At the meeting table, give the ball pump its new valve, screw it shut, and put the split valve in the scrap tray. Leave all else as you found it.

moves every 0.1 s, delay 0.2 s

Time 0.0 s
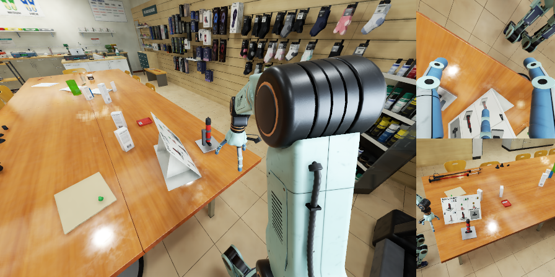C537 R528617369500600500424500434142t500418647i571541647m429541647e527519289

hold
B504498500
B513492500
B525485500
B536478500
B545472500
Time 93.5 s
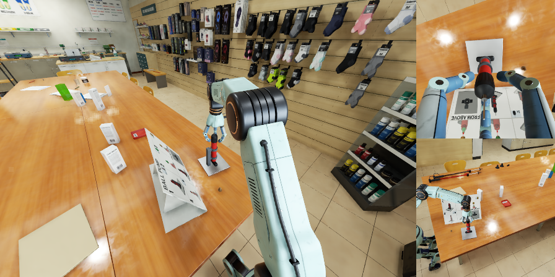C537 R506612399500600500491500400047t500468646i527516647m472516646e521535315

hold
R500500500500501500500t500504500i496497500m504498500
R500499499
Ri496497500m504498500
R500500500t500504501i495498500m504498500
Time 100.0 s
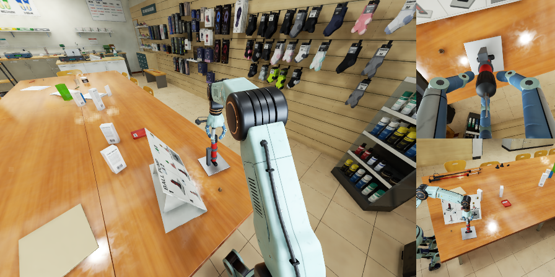C537 R506613399500600500513500599047t500468647i527515646m472515647e521535315

R500501500499445500500
R500501500500445500500
R500499500500445500500
R500499500500445500500
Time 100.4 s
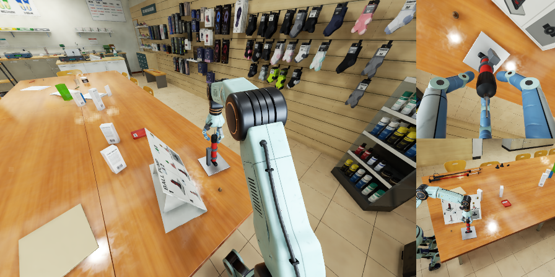C537 R506613399500600500436500577047t500468647i527515646m472515647e521535315

R500500500500446500500
R500500500500445500500
R500500500500445500500
R500500500500445500500
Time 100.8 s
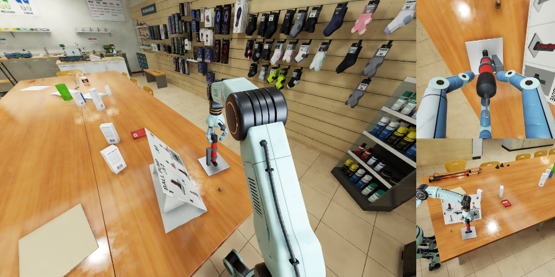C537 R506612399500600500401500516047t500468647i527515646m472515647e521535315

R500500500500445500500
R499500500500445500500
R499500499500446500500
R500500499500455500500
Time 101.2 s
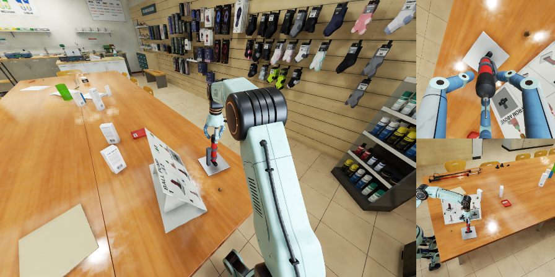C537 R506612399500600500427500431047t500468647i527515646m472515647e521535315

R501500500500467500500
R501500500500482500500
R500500500500494500500
hold
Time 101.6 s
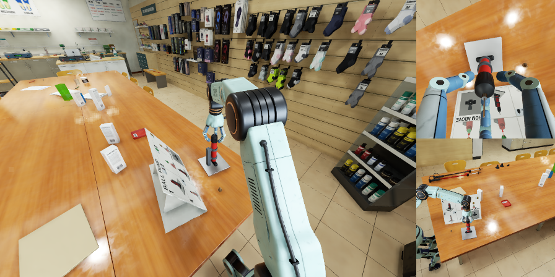C537 R506612399500600500486500401047t500468647i527515646m472515647e521535315

hold
Rt500506500i496498500m504498500
hold
Rt500506500m504498500
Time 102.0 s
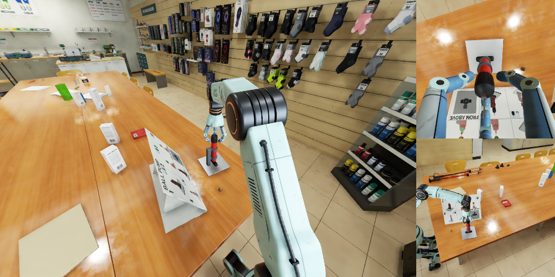C537 R506612399500600500491500400047t500468647i527515646m472515647e521535315

Rt500506500i496498500m504498500
Rt500506500i496498500m504498500
Rt500500499m504498500
Rt500499499i496498500m502499500
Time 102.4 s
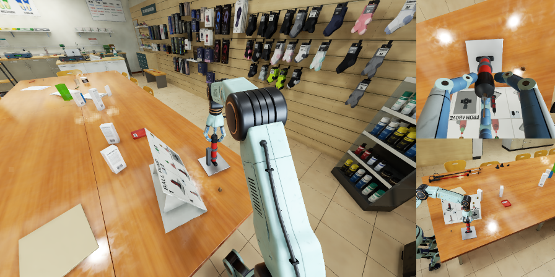C537 R506612399500600500491500400035t500475647i522513646m477513647e521535315

R500501499500502500500i496498500m500500499
R501500500501513500500i496498500
R501500501500526500500t500504498i497498498m505497498
R500500500500539500500t500509497i491495495m512493496
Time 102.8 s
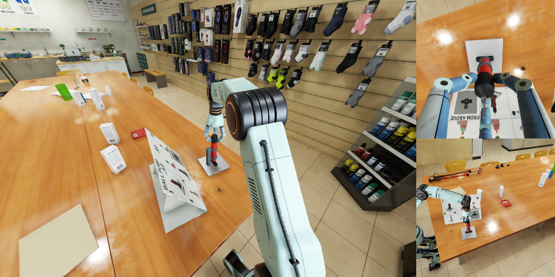C537 R506612399500600500487500401033t500474647i519511647m478512647e521535315

R499501500500549500500t500511496i488494494m515491494
R500500500500553500500i487494494m514490494
R500500501500554500500t500511496i485494493m515489493
R501500501500555500500t500512495i483493491m516487491
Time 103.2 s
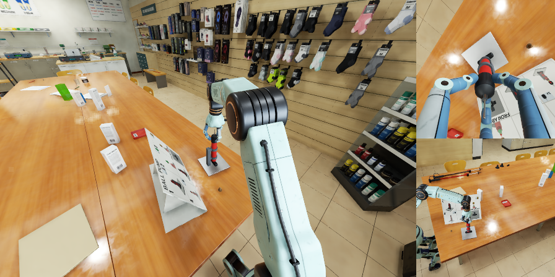C537 R506613399500600500432500427030t500476646i519509646m480514646e521535315

R501500501500555500500t500512495i482492491m517486491
R501500501500555500500
R501500500500555500500i482492491
R501500500500555500500
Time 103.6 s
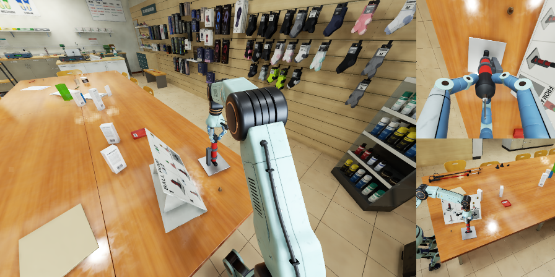C537 R506613399500600500400500500030t500477646i519510646m480514646e521535315

R502500501500555500500
R502500501500555500500
R502500501500555500500i482494492
R503500500499556500500
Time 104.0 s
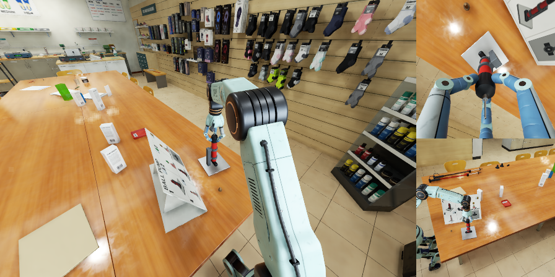C537 R506613399500600500432500573030t500477646i519510646m481514646e521535315

R503500499499555500500
R503501499500554500500
R503501499500555500500
R502500499500556500500m515485491
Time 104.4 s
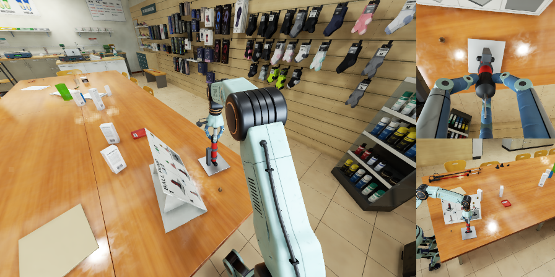C537 R506613399500600500497500600030t500477646i519510646m481514646e521535315

R502501499499555499500
R502501498499555500500i480494490m515486491
R502500498500556500500
R502500498500555500500
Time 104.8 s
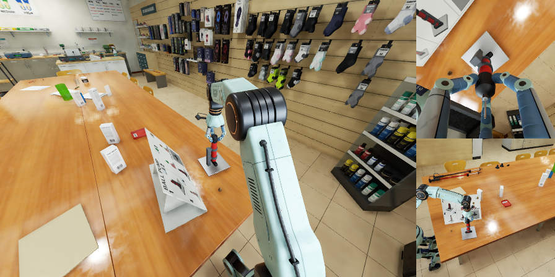C537 R506613399500600500578500563030t500477646i519510646m481513646e521535315

R502500498499554500500
R502500498499555500500
R501500498500554499500
R500500498500555499500i482495492
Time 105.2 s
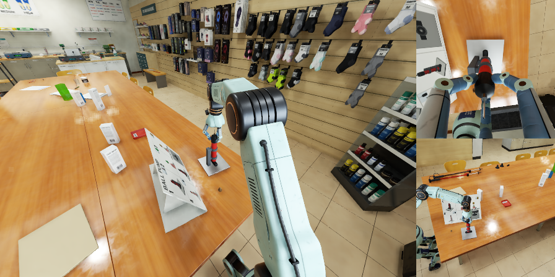C537 R506613400499600500599500485029t500476646i519510646m480512646e521535315

R500500498500554500500
R500500498500544500500
R500500499500533500500t501514495m517489491
R499500499500519500500
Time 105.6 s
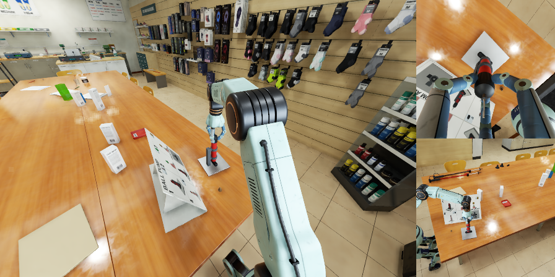C537 R506613399500600500559500419029t500476646i518510646m480511646e521535315

hold
hold
hold
Rt500507498i491497497m509494496
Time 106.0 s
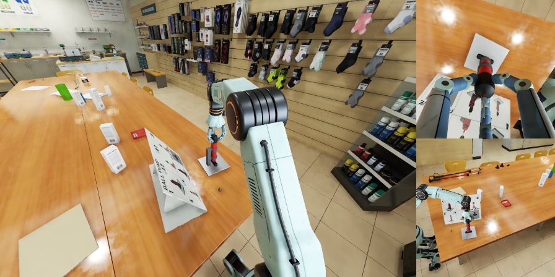C537 R506613399500600500538501408030t500476646i518511646m479512646e521535315

Rt500499500i499500500m501500500
Rt500498500i502501500m498501500
R499500499499497500500t500496500i503502500m497502500
R500501499499487500500t500494500i507505500m494503500
R500500500500475500500t500493500i508506500
R500499501500463500500t500497500i506504500m496502500
R500499500500453500500
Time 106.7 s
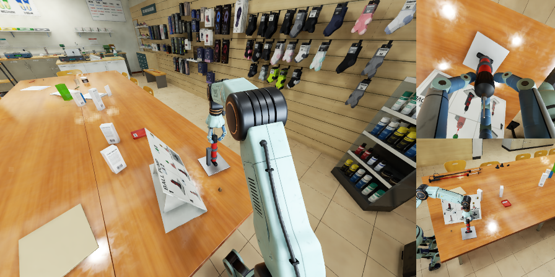C537 R506613399500600500546500411038t500472647i522512646m477514646e521535315

R500500500500449500500
R500500500500448500500
R500500501500447500500
R501500501500447500500
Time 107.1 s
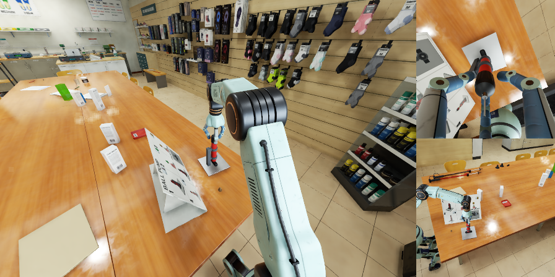C537 R506613399500600500594500466048t500468647i528516646m473516647e521535315

R501500500500448500500
R501500500500448501500
R500500500500447501500
R500501500500447500500
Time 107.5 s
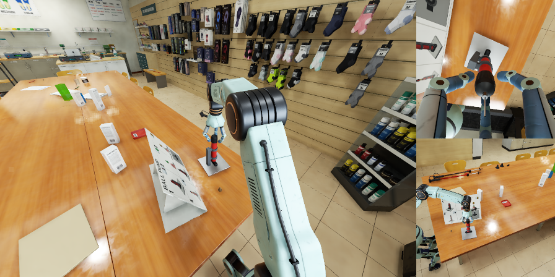C537 R506613399500600500590500543048t500468647i528516646m473516647e521535315

R500501500500447500500
R500500500500447500500
R500499499500447500500
R500499499500448500500
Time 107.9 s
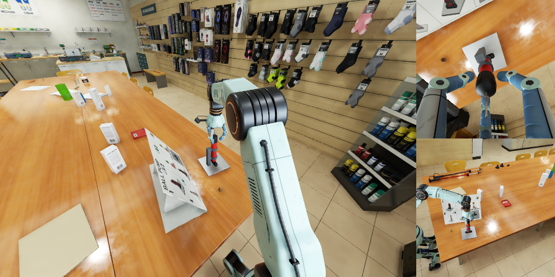C537 R507613399500600500532500595048t500468647i528516646m473516647e521535315

R500500500500448500500
R500501500500449500500
R500501500500458499500
R500500500500468499500
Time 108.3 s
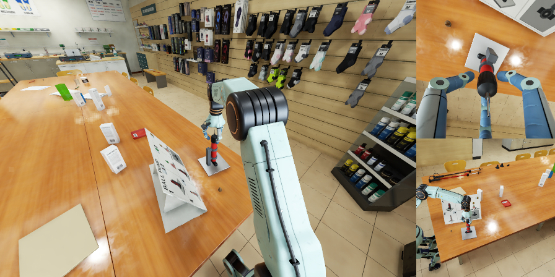C537 R507613399500600500465500593048t500468647i528516646m473516647e521535315

R500500501500482500500
hold
R500500500500499500500
hold
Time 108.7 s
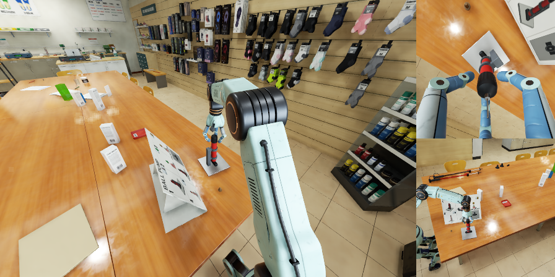C537 R507613399500600500425500566048t500468647i528516646m473516647e521535315

Rt500505500i496497500m504498500
hold
R500500500500501500500t500505500m504498500
Rt500505500i496498500m504498500
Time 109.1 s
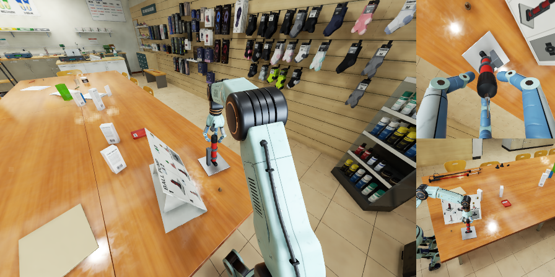C537 R507613399500600500425500566044t500471647i526515646m474515647e521535315

Rt500505500i496498500m504498500
Rt500505500i496498500m504498500
Rt500505500i501500500m504497500
Rt500501499i498499499m502499499
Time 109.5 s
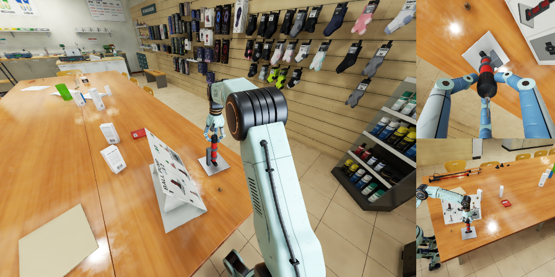C537 R507613399500600500425500566034t500477647i523513647m478513647e521535315

R500500500500502500500t500506497i491495496m508495496
R500500499500513500500t500510495i485492493m513492493
R500500499500526500500i486492494
R500500500500540500500
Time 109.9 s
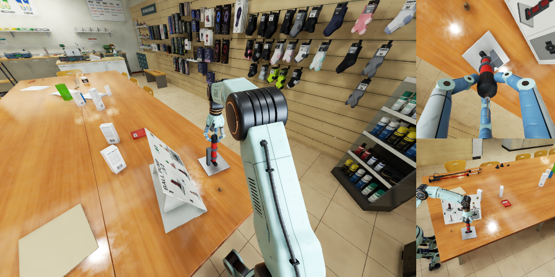C537 R507613399500600500428500569031t500479646i522512646m479512646e521535315

R500500500500550500500t500508497m512493495
R500500500500555500500t500509496i485493494m513493494
R500499500500556500500t500511495i483493493m514492493
R501499500500556500500t500512495i481492492m516491493
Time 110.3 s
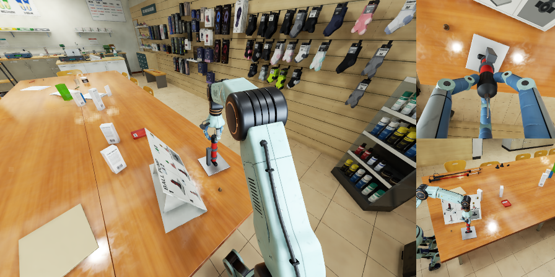C537 R506613399500600500482500598030t500479646i523511646m480512646e521535315

R501499501500555500500t500513494i480492491m516491492
R501499501500556500500
R502499501501557500500
R502500501501556500500
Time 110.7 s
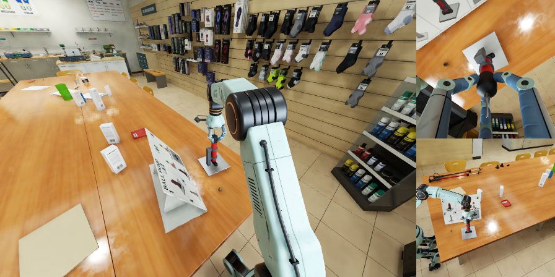C537 R506613399500600499560500580030t500479646i522511646m481511646e521535315

R502500501500554500500
R503500501500545500500
R503499501500534499500
R503499501500519499500i480495492
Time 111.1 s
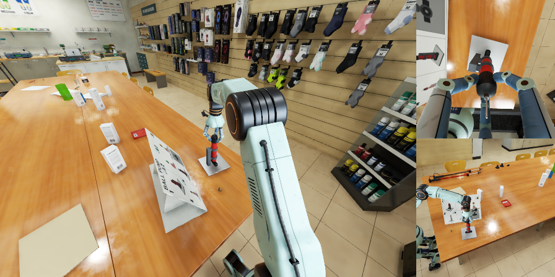C537 R506613399499600500599501511030t500478646i522510646m481510646e521535315

hold
hold
hold
R503499501500511500500t500516493i477496490m516489491
